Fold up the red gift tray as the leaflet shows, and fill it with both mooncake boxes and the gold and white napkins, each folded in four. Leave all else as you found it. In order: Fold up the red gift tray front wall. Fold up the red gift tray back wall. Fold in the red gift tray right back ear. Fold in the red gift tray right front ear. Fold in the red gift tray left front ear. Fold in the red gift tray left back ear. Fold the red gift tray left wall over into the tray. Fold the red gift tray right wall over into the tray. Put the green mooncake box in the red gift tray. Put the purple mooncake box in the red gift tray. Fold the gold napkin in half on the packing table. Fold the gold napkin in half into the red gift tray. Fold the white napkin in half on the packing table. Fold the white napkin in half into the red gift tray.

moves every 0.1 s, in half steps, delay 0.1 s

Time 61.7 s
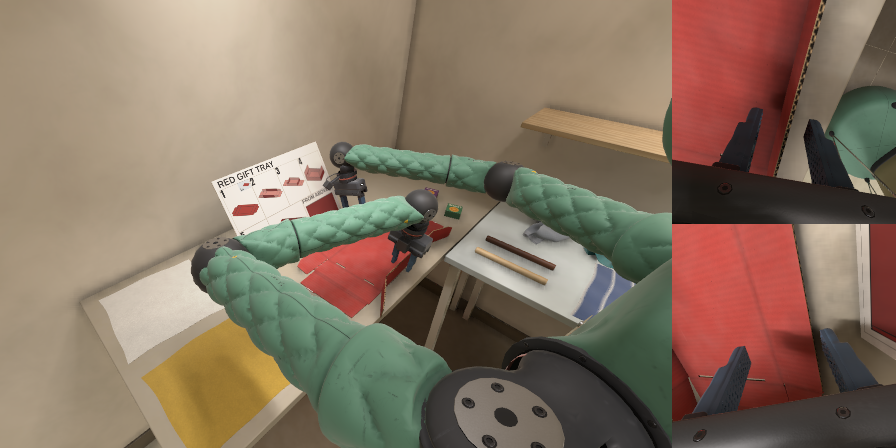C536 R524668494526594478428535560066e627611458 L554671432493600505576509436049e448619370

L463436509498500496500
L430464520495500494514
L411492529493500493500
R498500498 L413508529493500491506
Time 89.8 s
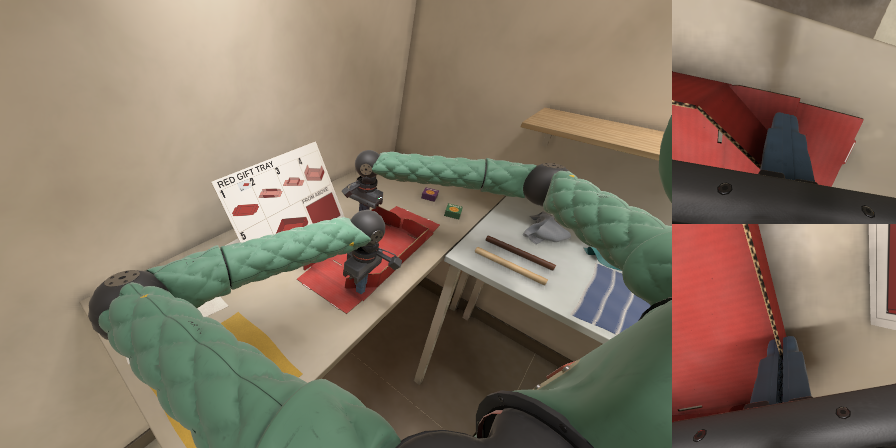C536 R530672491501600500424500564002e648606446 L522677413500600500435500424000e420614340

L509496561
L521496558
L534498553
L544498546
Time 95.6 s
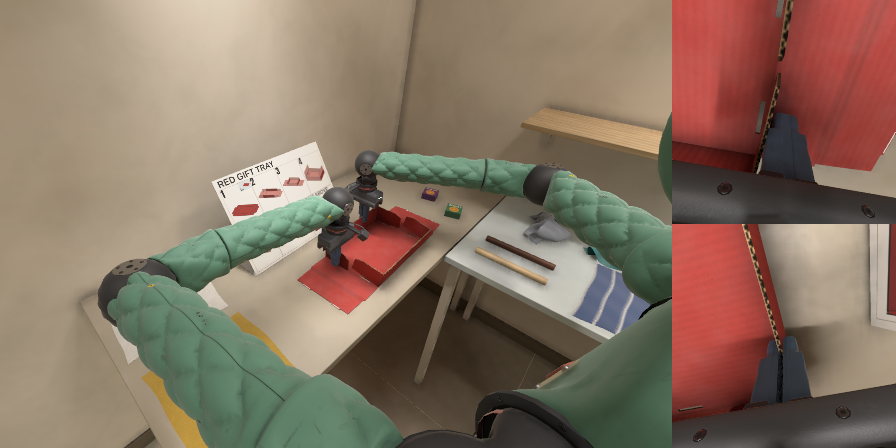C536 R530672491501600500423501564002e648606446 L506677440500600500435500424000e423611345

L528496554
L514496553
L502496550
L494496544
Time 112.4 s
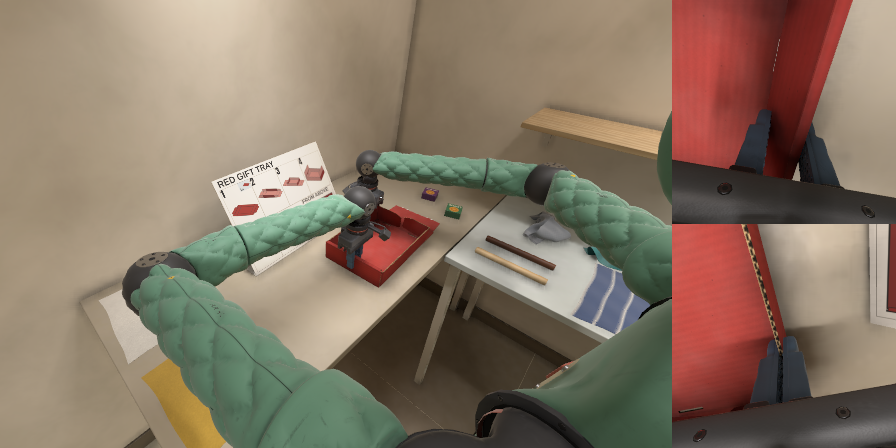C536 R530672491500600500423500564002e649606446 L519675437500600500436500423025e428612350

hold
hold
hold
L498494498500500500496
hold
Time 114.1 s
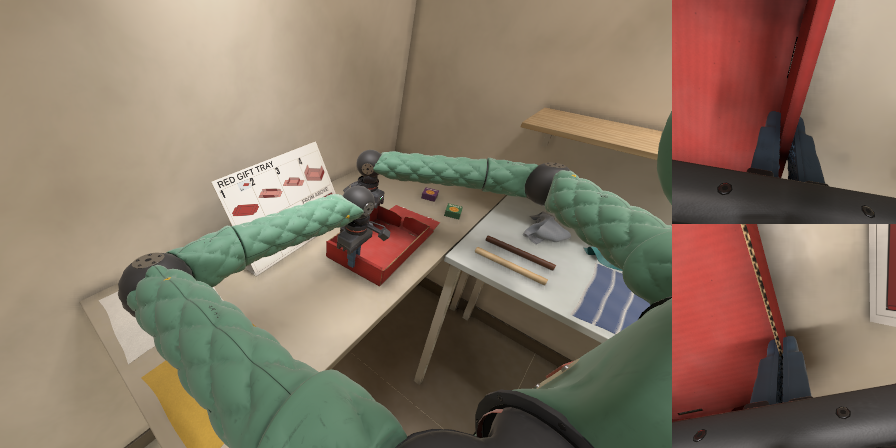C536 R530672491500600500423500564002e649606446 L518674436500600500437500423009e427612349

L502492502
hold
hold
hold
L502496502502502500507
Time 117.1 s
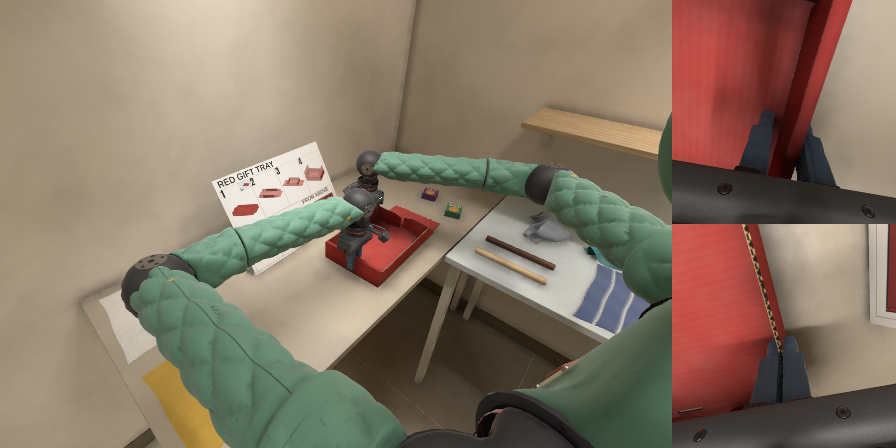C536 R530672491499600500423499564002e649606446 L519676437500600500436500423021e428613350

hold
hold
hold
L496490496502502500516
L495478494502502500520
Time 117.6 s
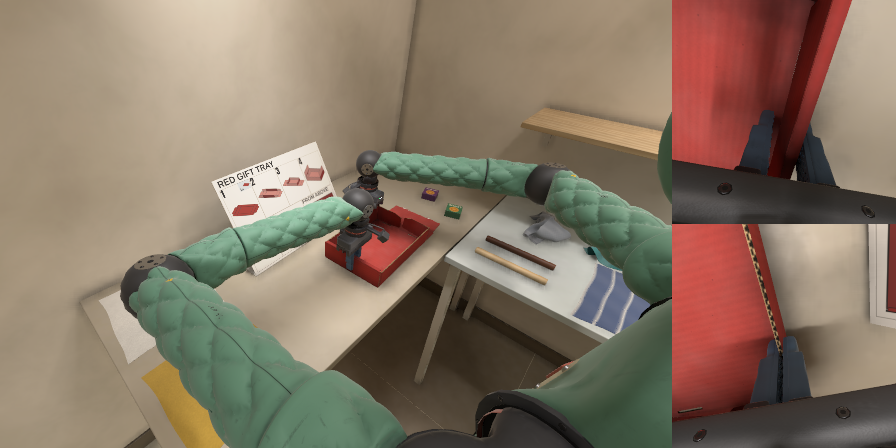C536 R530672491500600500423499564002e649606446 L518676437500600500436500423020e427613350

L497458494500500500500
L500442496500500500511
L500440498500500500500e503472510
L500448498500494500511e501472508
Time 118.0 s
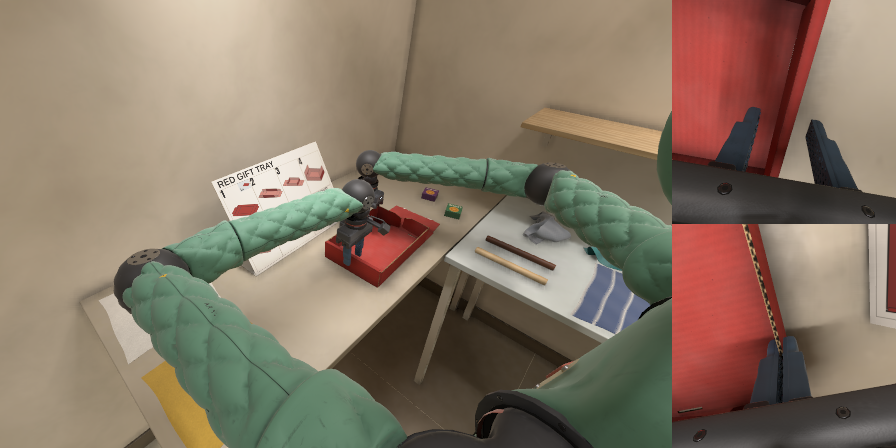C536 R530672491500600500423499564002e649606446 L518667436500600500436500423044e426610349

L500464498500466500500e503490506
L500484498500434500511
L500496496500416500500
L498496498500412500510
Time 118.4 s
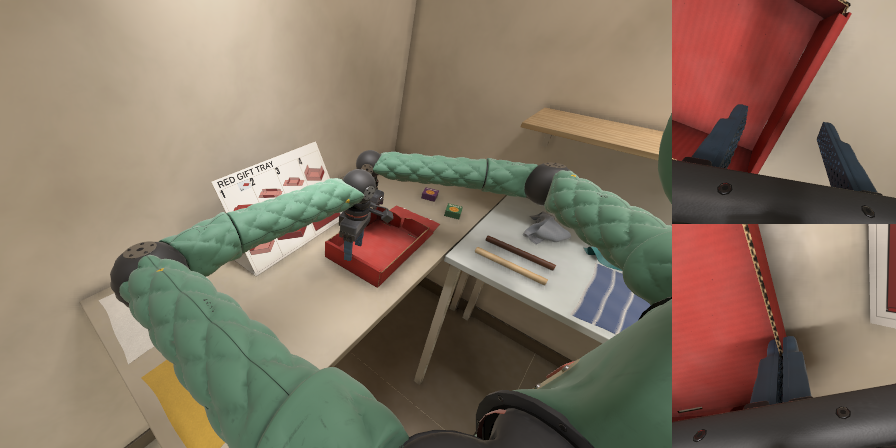C536 R530672491500600500423499564002e649606446 L518662436500600500463500407066e426606350

L498496496500412500500
L500496496500412500511
L500496496500414500500
L500496498500412500511
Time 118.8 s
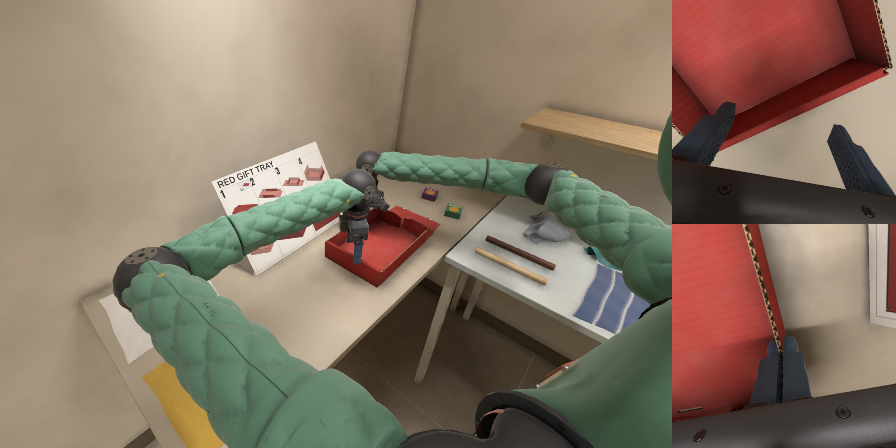C536 R530672491500600500423499564002e649606446 L518661435500600500524500403087e426609349

L498496498500412500500
L500494498500418500500
L500494498502446500500
L500498498
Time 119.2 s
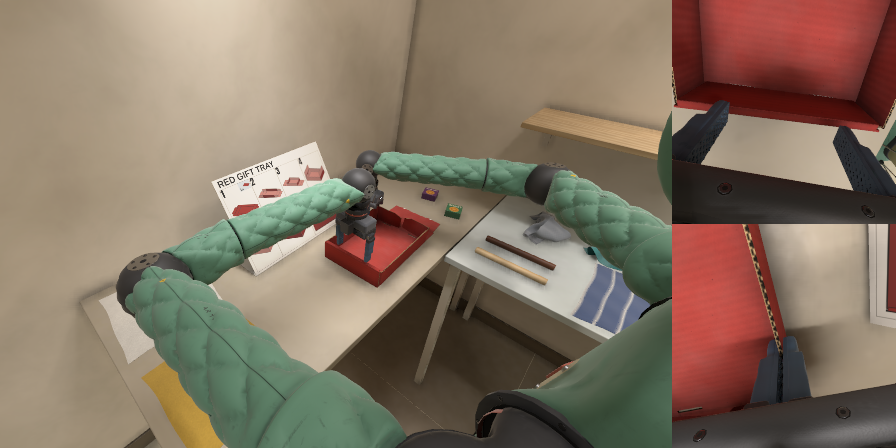C536 R530672491500600500423499564002e649606446 L518661435500600499574500433098e427612349

L498498498500496500500
hold
L500500498
L500510496
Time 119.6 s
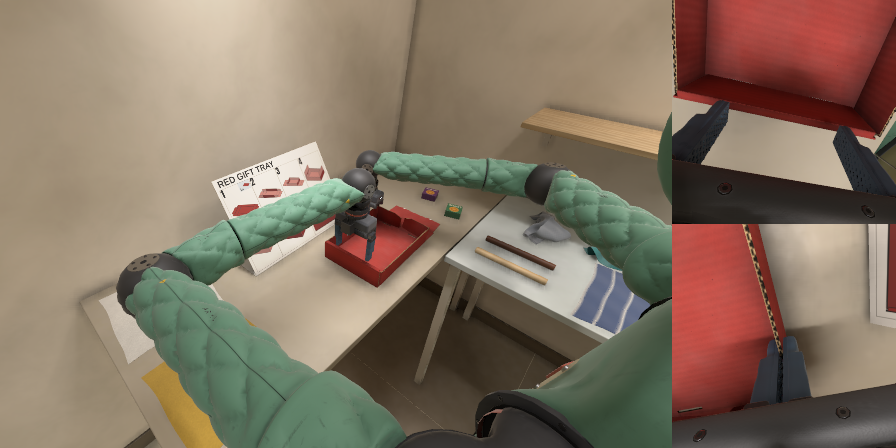C536 R530672491500600500423499564002e649606446 L518661435500600499577500436098e427612349

L498518496
L498520496
L498514498
L500512498
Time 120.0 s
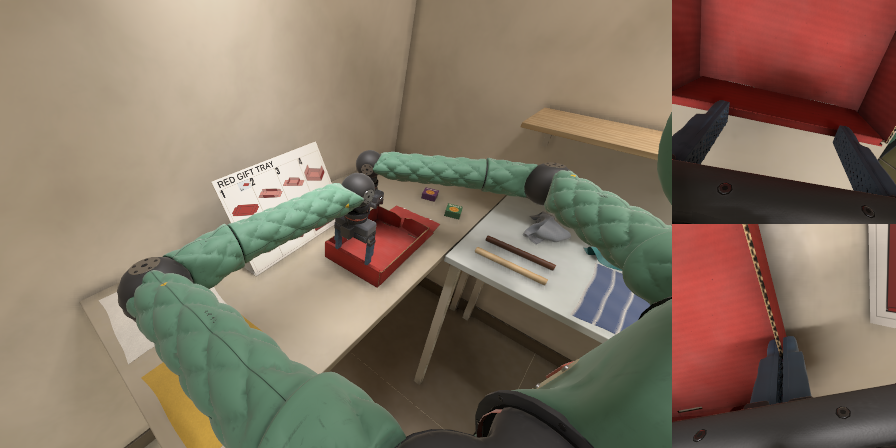C536 R530672491500600500423500564002e649606446 L518664435500600499577500436098e427614348

L500516498
L500518498
L498518498
L498518498
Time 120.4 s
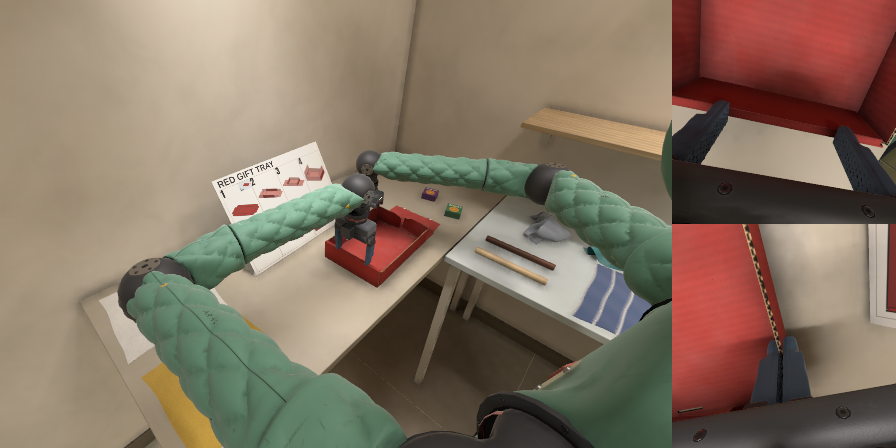C536 R530672491500600501423499564002e649606446 L518664435500600500577500436098e427614349

hold
hold
hold
L498508498
L498496498
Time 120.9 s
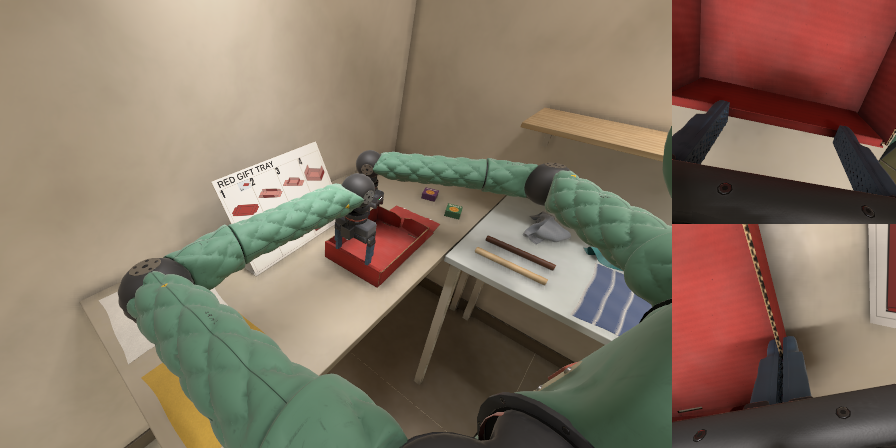C536 R530672491500600501423499564002e649606446 L518665435500600500577500436098e427614349

L500478500
L502464502
L502468500
hold
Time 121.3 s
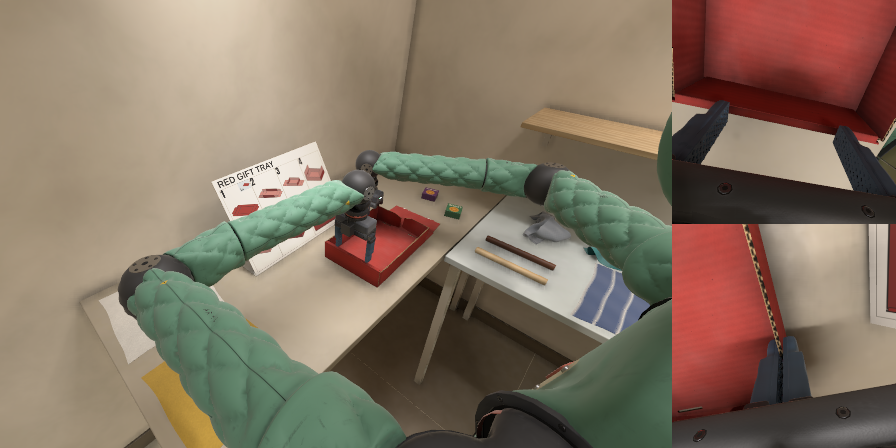C536 R530672491500600500423500564002e649606446 L518661436500600500577500436098e427612349

hold
hold
R502498498500500500528
R502492500
R502474500
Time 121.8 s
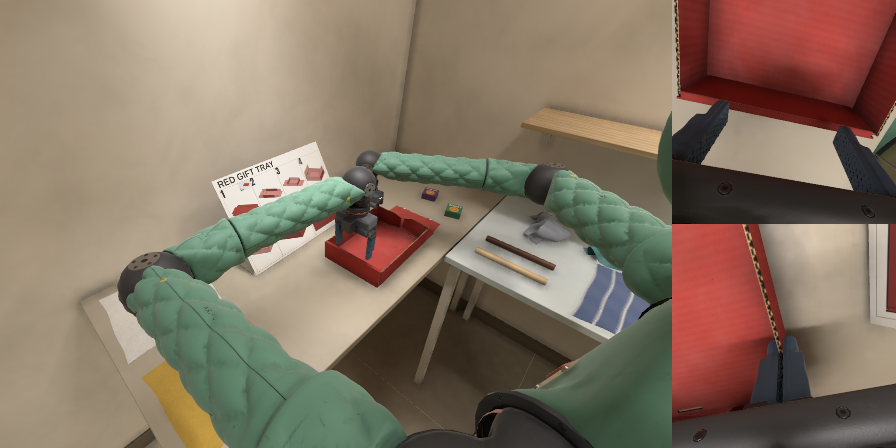C536 R530672491500600500423500564002e649606446 L518660436500600499577500436098e427612349

R504452500500502500516
R520436506500504500500
R537434511498510498493e514472501 L500496498500500500492
R543452516496520498500 L495498514
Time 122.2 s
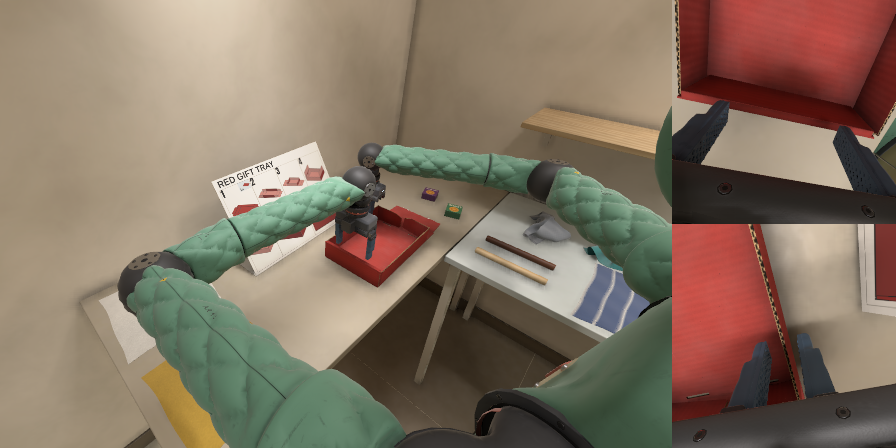C536 R532664492500600500424500565026e651603446 L518660436500600499577500436098e427612349

R537474515494530500500 L491498531500500500483
R531492513494534500500 L487500541
R531494515494534500496 L487500541502500500492
R529494512494534500500 L487500539
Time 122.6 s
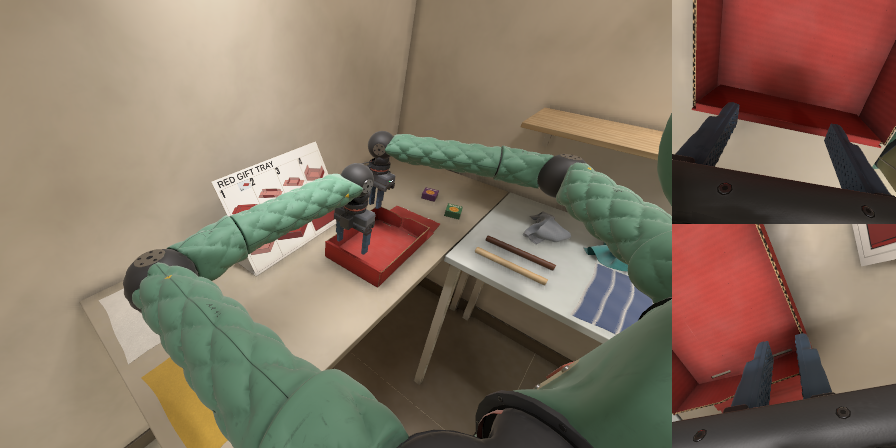C536 R540658495500600497437503578023e656600446 L517660441500600499577499436081e429611352

R529494510494534500500 L487498537500500500492
R529494510494534498500 L487496537500500500500
R529494512494534498496 L487496539500500500492
R527496510494534500500 L487496539
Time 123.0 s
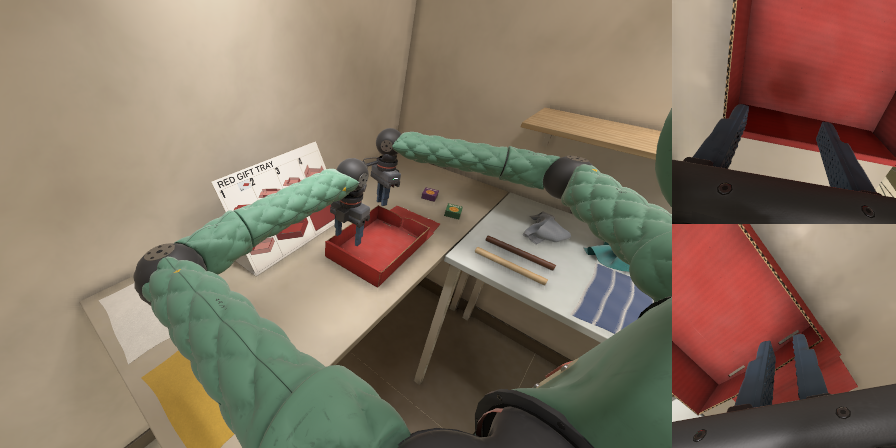C536 R546657498499600492458507591019e660600445 L514660450500600499577499436065e432611355

R529496512494536500500e504502498 L487498539502500500491
R529496512494534500500 L487498539
R529492512496534500496 L487498539502500500492
R529494510494534500500 L487498539
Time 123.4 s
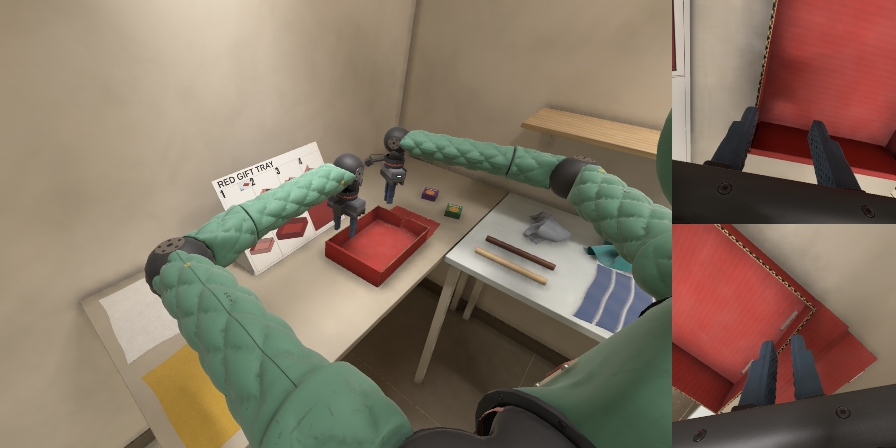C536 R552657501497599488482511598015e664600444 L511660459500600499577500436048e435610358

R527494510494534500500 L489500537
R527494510494534500500 L492504521
R527494510494534500500 L498512506
R529494512494534500500 L498528496
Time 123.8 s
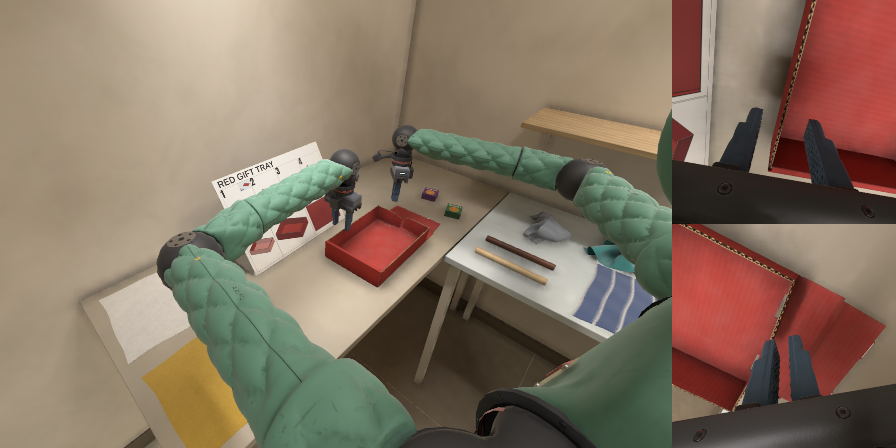C536 R558657504494599485506515599011e668601443 L509661466500600500577500436040e438609361

R527496512494534500497 L500540496
R529496514494534500500 L500544498
R529496514494534500500e500504500 L500536500
R531496515492534499500e500500500 L500522498
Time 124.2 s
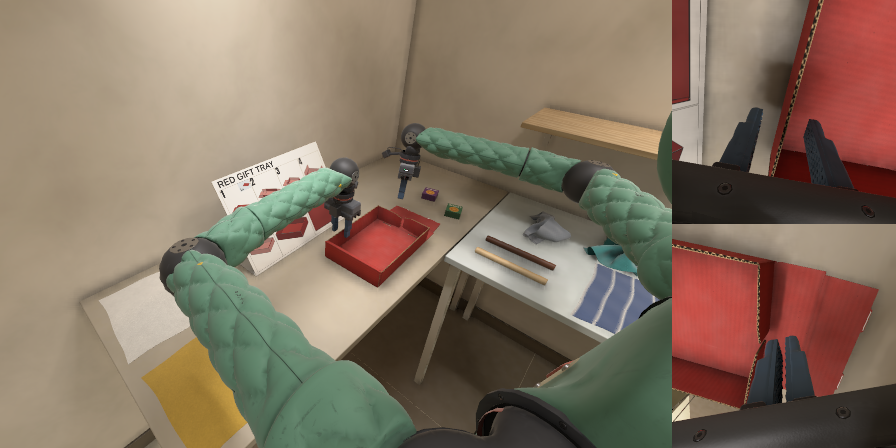C536 R564656507491598483530519594006e673602442 L509668466500600500577500436040e439613361

R535498517492534501495e500510500
R539502519488532503500e500516498
R544506522485530507500
R546510526481522510500
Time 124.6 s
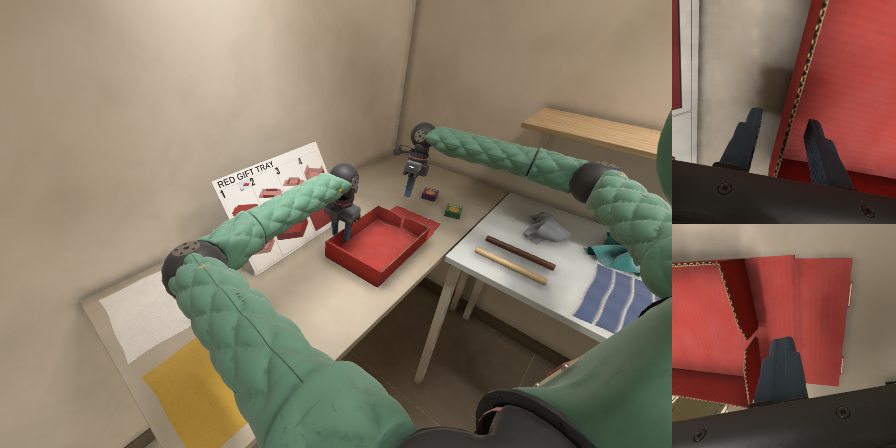C536 R571657511485597479551526582000e677602440 L509672466500600500577500436040e439614361

R552516530477516514500
R552522532474508518500
R552522532474504522500
R550522532474502522500
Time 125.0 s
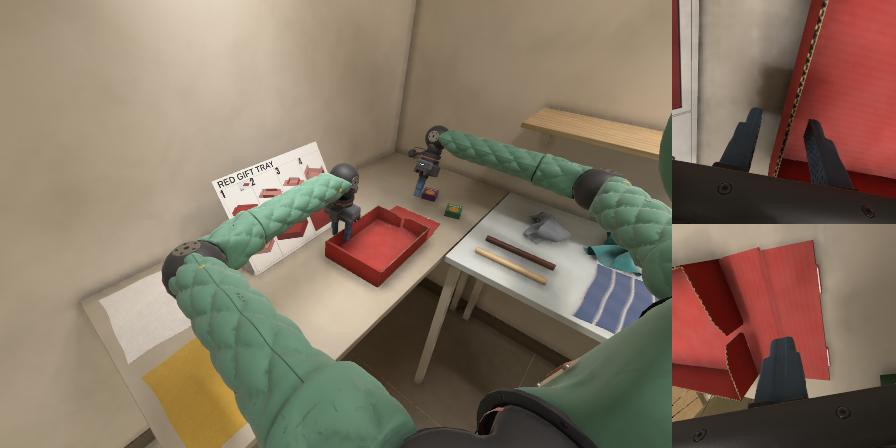C536 R582660517473590466557543570000e680607439 L509672466500600500577500436040e439614361

R550518530474500520500
R531510517483500513500e453518510
R512502503
L498496496
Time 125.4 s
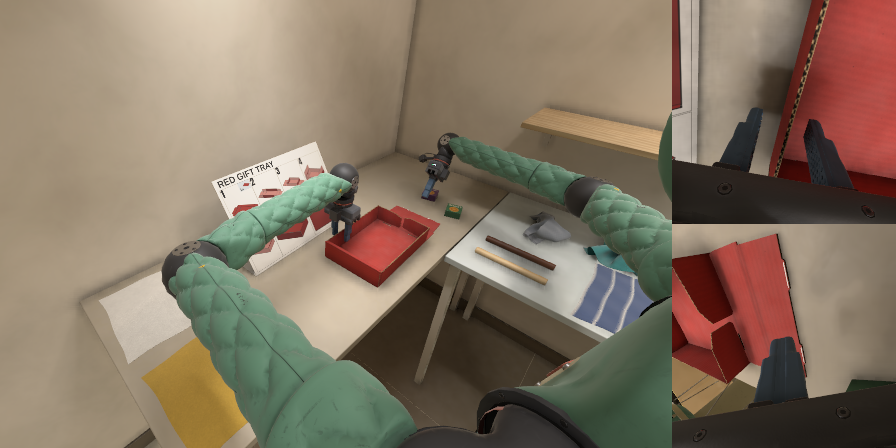C536 R591665523461579452550562561000e676612439 L509672466500600500577500436040e439614360

hold
hold
hold
R498496498
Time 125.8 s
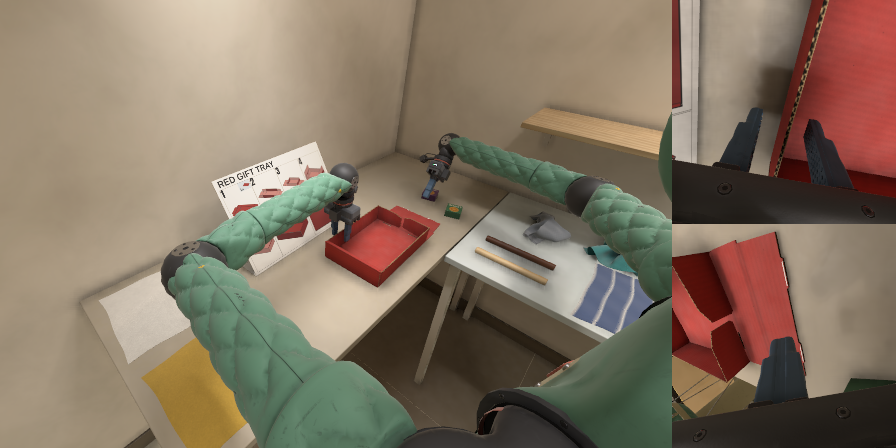C536 R591665523461579452550562561000e677611439 L509671466500600500577500436040e439614360

R496496498
hold
hold
R498494496
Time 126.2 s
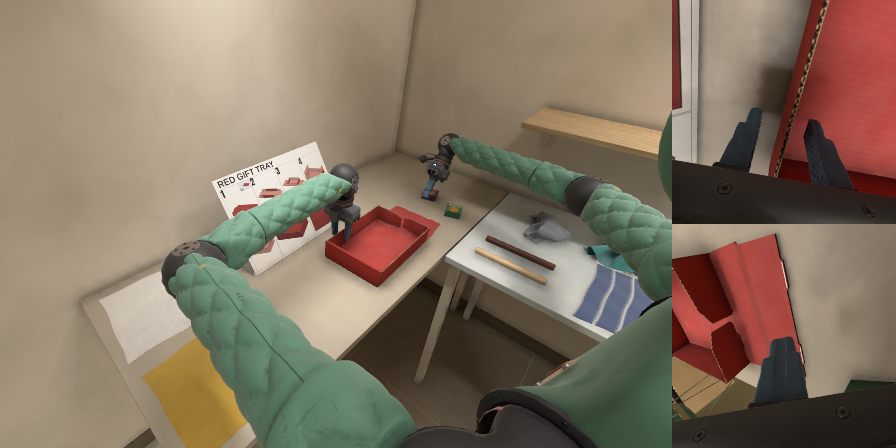C536 R591665524461579452550562561000e676611439 L509672466500600500577500436040e439614360

hold
L500498498500500500460
L500498496
R500506496
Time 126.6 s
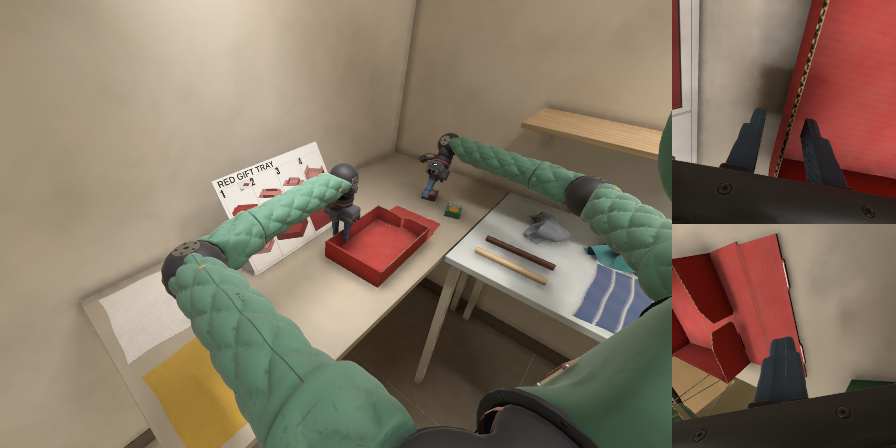C536 R591665523461579452550561561000e676611439 L509672466500600500577500436023e439614360

R498524494 L498494494502500496500
R497538494 L498490496506500495500
R495542492 L496488496508500495500
R495536492 L498488496508502495500
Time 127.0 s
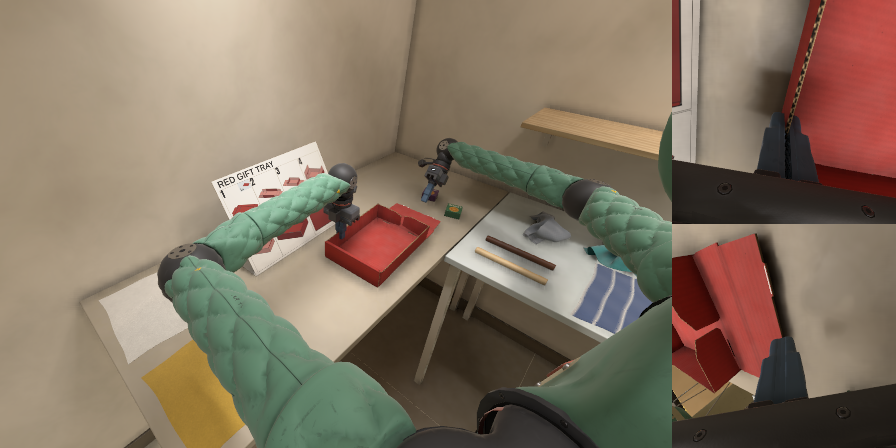C536 R590671523461579452550562561000e676614439 L509671466502600502577500436002e437615359

R497528492 L497490494507500493500
R493520489 L497490494507500493500
R489510485 L498492496506500495500
R484502479e480506504 L498492496506500497500
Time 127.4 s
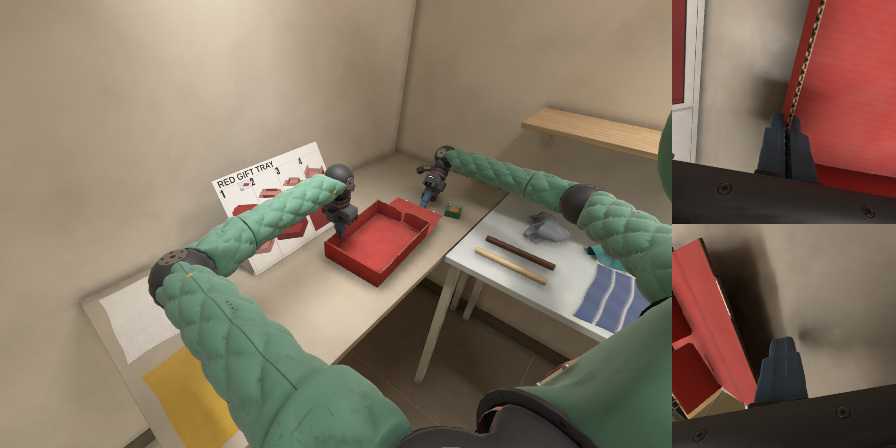C536 R589677522461579452550562561000e675617438 L509670465506600507577500436002e434616356

R480496472
R476494470 L498496498502500498500
R478496472
R484496479
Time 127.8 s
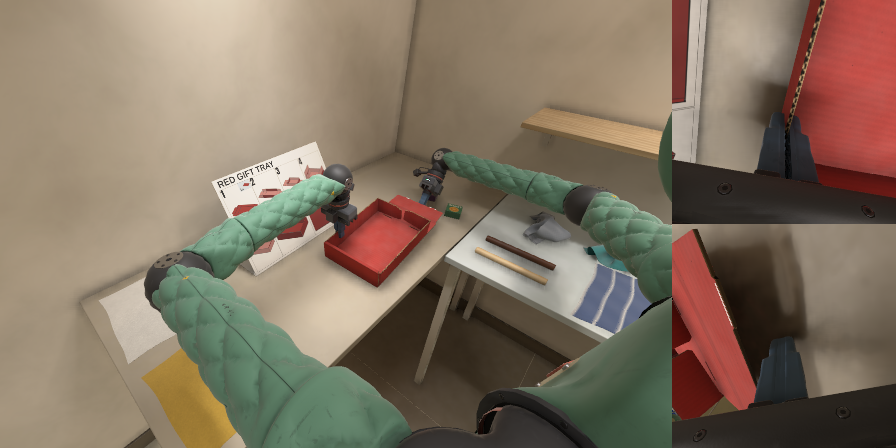C536 R585677516461579452550561561000e677617438 L509669465508599509577500436002e433616355

hold
hold
hold
R497496494 L500498498498500502500
R495496492 L502502498496500504500
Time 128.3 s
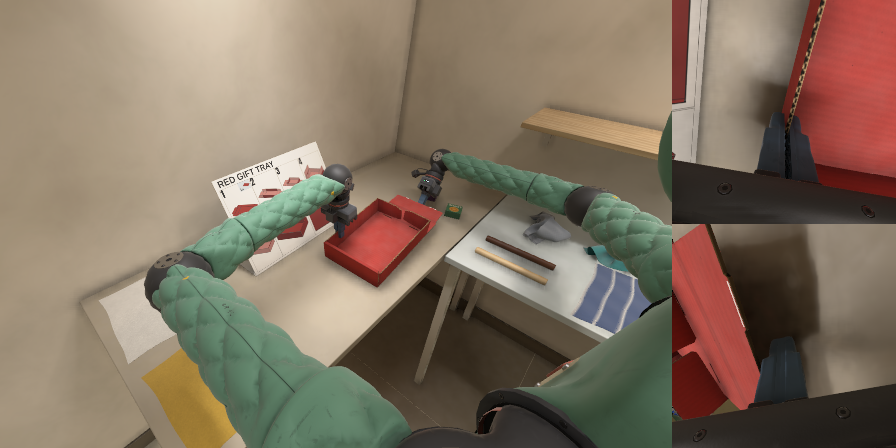C536 R583677515461579452550561561000e678618437 L509669465508599509577500436002e433616355

R493496489 L504504500493500507500
R493494489 L502504500491500507500
R493490487 L502504502493500507500
R491486485 L502506500494500505500
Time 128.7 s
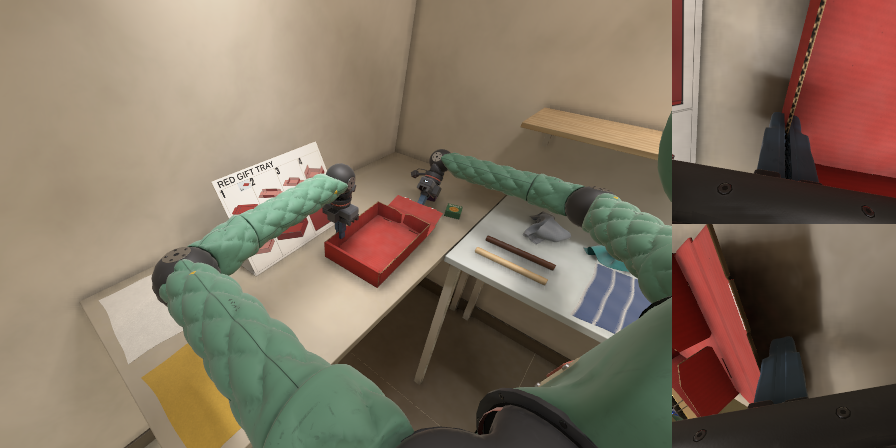C536 R582677514461579452550561561000e679618437 L509671465504600504576500435002e436615358

R489482485 L502506500496500504500
R487480485 L500506498498498504500
R485476483498500502500 L500506498
R486476481498500504500
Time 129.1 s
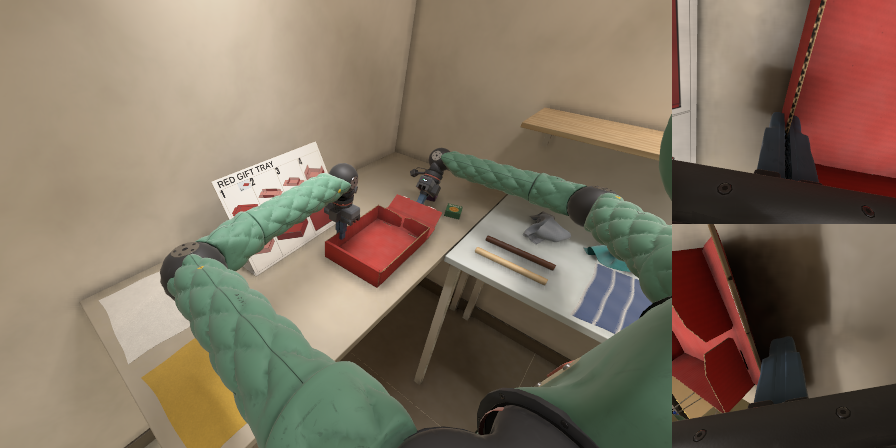C536 R581675511461579452550561561000e680617437 L509672466500600500576500435002e439614360

R484478479494500505500
R482480476491500507500e477506508
R482480476489500509500
R484478477489500509500
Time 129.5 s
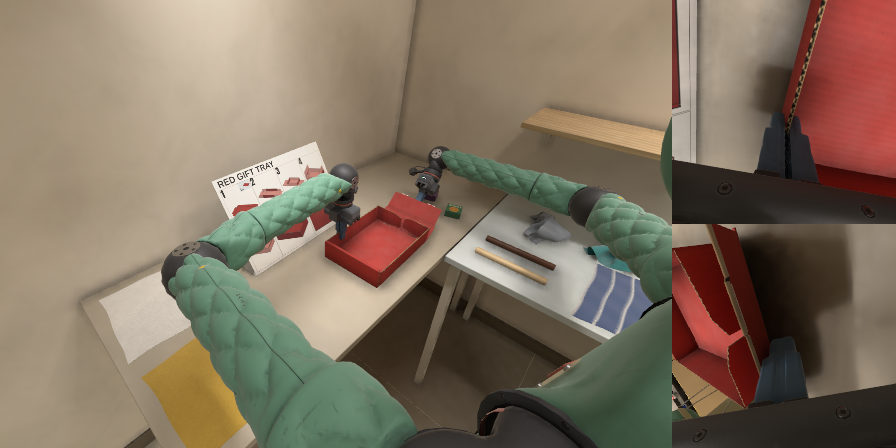C536 R578671508458575449548566558000e680617437 L509672466500600500576500436002e439614360

R482478476
R482480476
R482480476500500502500
R484484479
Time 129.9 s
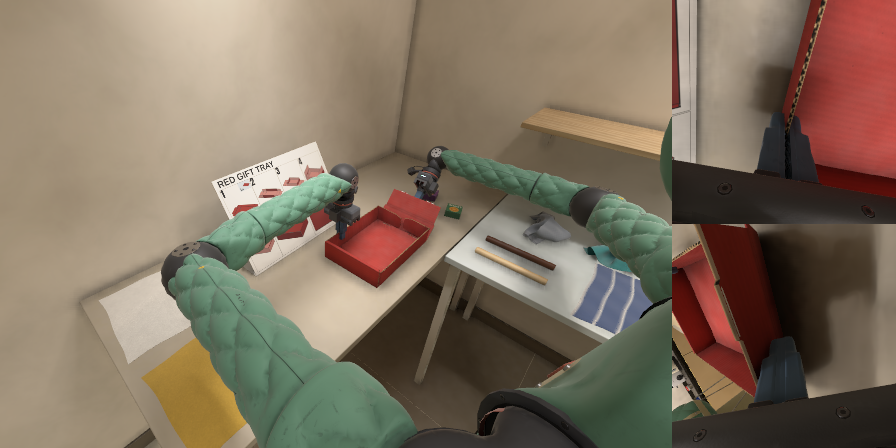C536 R574667504455571446545570555000e681618436 L509672466500600500576500436002e439614360

R489488485
hold
hold
hold
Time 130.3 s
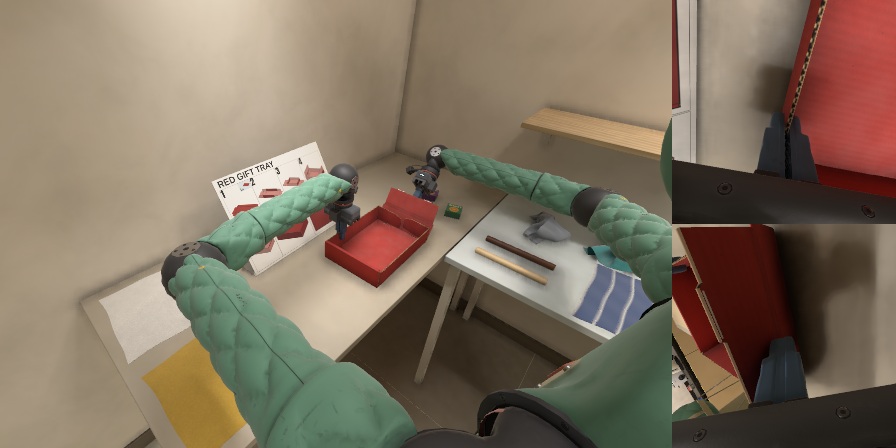C536 R572665501455571446545571555000e682618436 L509672466500600500576500436002e439614360

R498498496498500500514
R495496494496500502534
R487492485494500503500
R482488476494500505530
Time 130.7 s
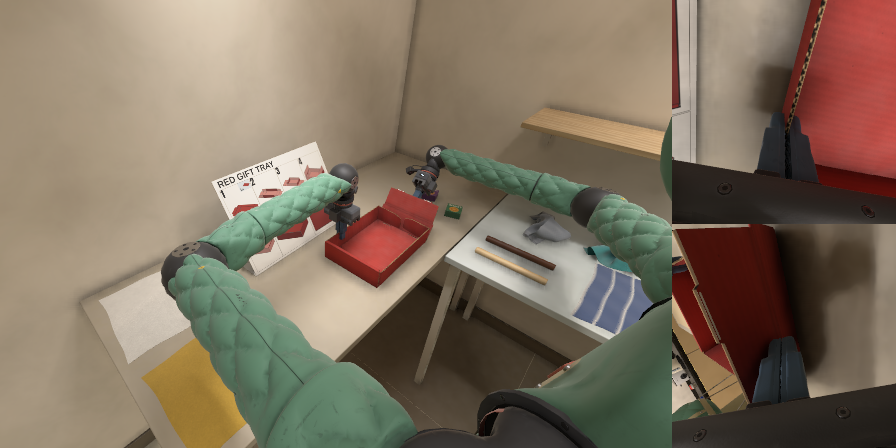C536 R572665501454570445544572554010e681618436 L509672466500600500576500436002e439614360

R478486470
R476490470500500502505
R478496472
R480500474502500498500e484502505
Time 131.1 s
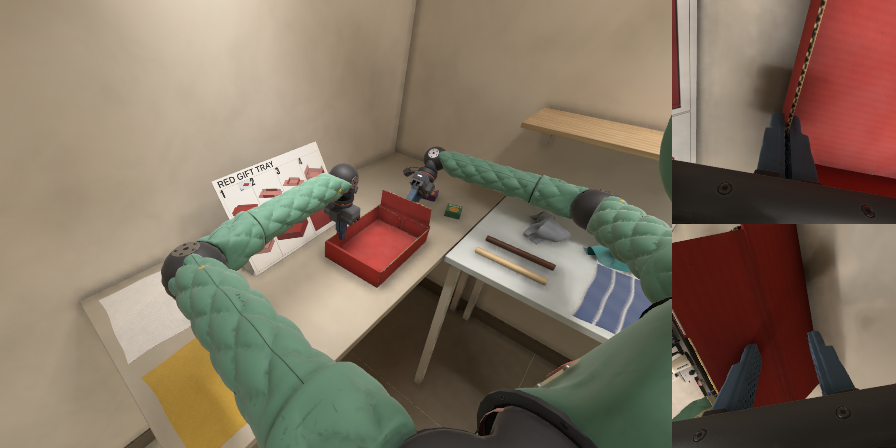C536 R568664496453567443543574552045e682619435 L509672466500600500576500436002e439614360

R484504477506498495500
R484506479511498491500
R484506479515500489500
R484506481517500485500
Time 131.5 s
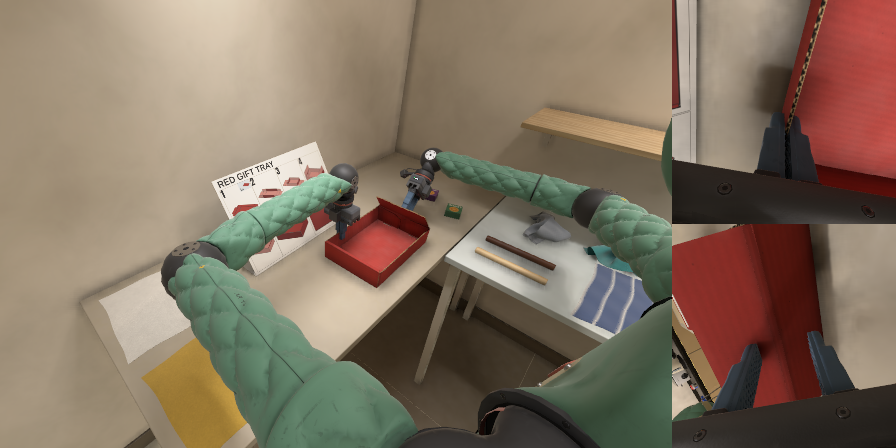C536 R565665492456571445545570555045e683618436 L509672466500600500576500435002e439614360

R486508481521500484500
R485510483524500482500
R491514487524500478500
R493518491526500476497
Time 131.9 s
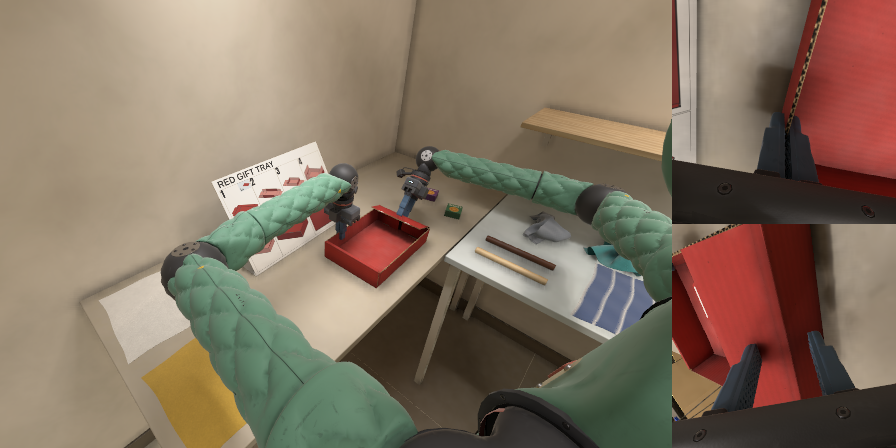C536 R563666490463582456552557563045e683615436 L509672466500600500576500435002e439614360

R495520494528500476500
R496520496528500478493e481482510
R500520498528500478500
R502522500528500476493
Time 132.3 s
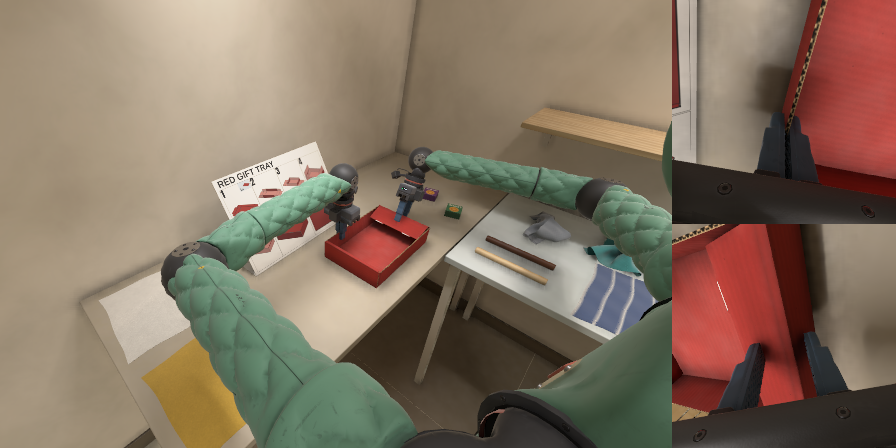C536 R562670489477593472559536572038e682611437 L509672466500600500576500435002e439614360

R504522502526500476500
R504522502524498480490
R506520504521498484492
R504518502517500485500
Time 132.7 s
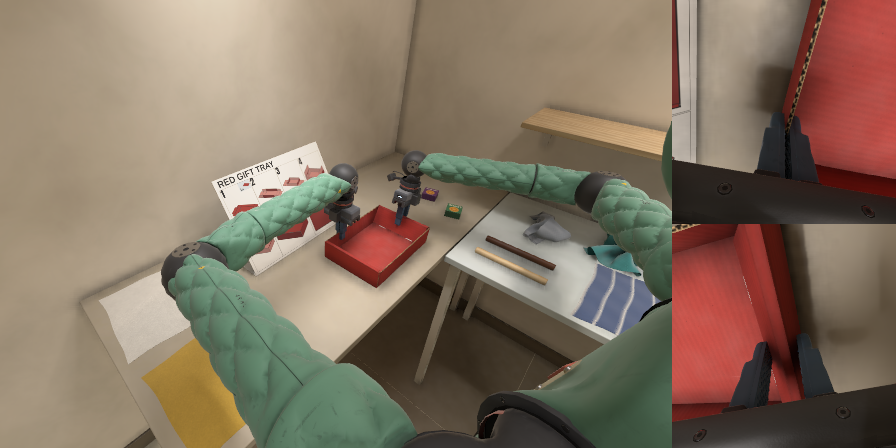C536 R563673490491599489563514576023e680607439 L509672466500600500576500435002e439615361

hold
R502504502504500496500
hold
R502500500
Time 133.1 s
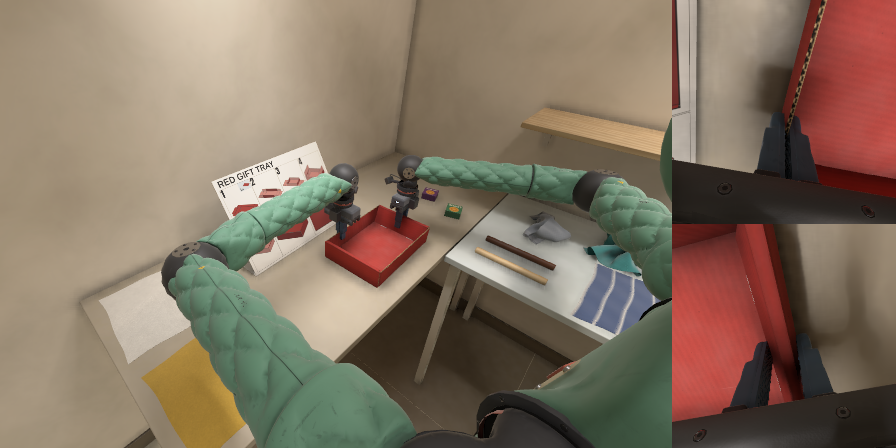C536 R563675490497600497564504577024e679607439 L510672466500600500576500436002e439615361

hold
hold
R506496502504500496490
R508494505506500495490
R507492507504500494476
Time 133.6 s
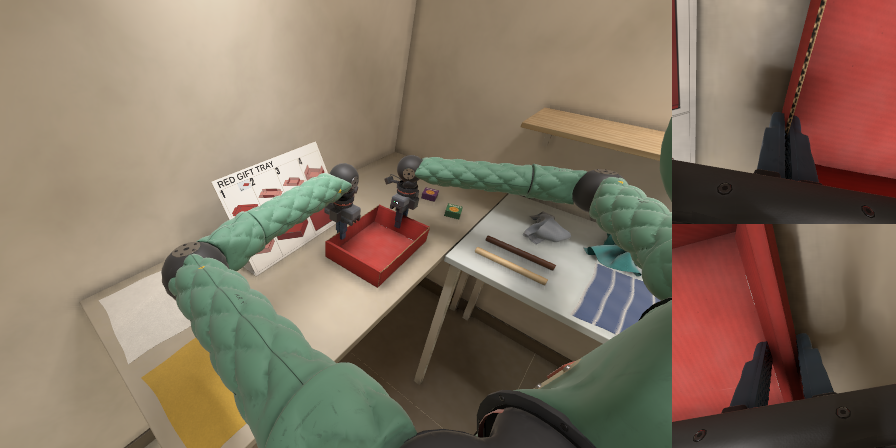C536 R563675490498600498564502577025e679607439 L510672466500600500577500436002e439615361

R507490507
hold
R506494502
hold
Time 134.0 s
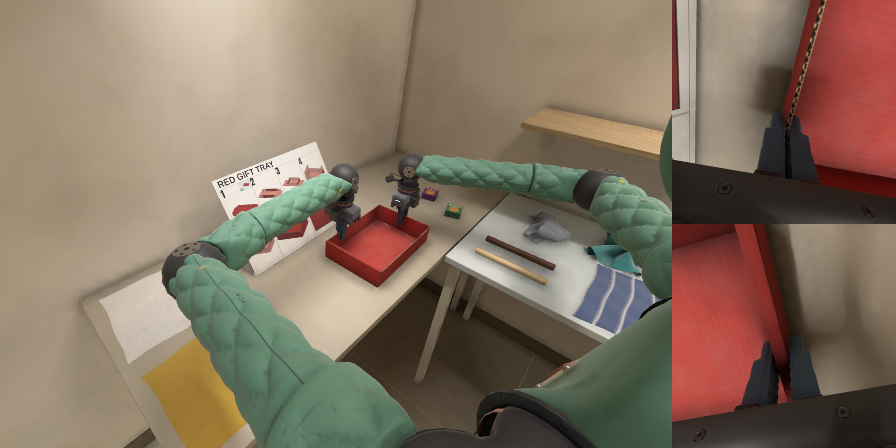C536 R564674492499600498564502577009e679606439 L510672466500600500577500436002e439615361

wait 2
R500498498502498500497
R502502498
R502508498
R502512498500498500507
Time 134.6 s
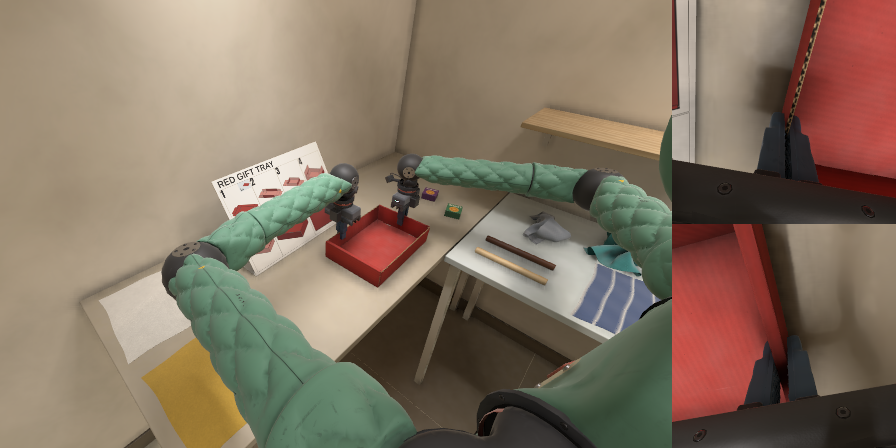C536 R564674492500600499564500577009e679606439 L510672466500600500577500436002e439615361

R502518498
R500520498
R502522498
R502522498500498498507
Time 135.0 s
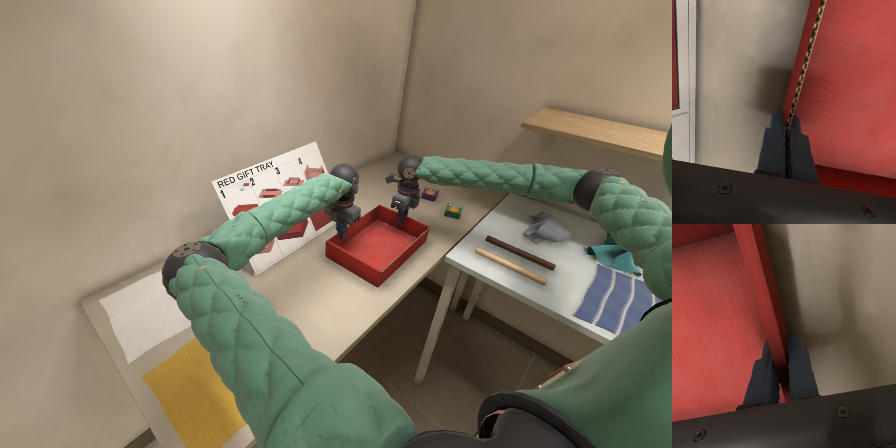C536 R564675492500600499564500577010e679606439 L510672466500600500577500436002e439615361

R502520498500498500507
hold
hold
hold
